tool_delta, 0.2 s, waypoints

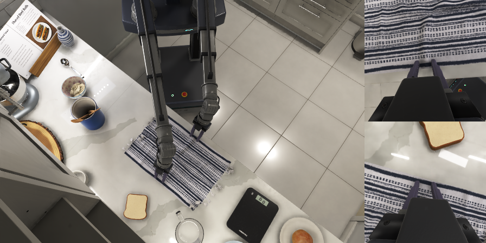R -115 1327 186, -20 91 -37, -88 0 48, 31. L 59 1327 396, -27 90 -33, -77 0 64, 32. Camera 1343, 0 94 34, 100 0 0

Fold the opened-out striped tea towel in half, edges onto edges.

R499500501500499500501 L500501502500499500500
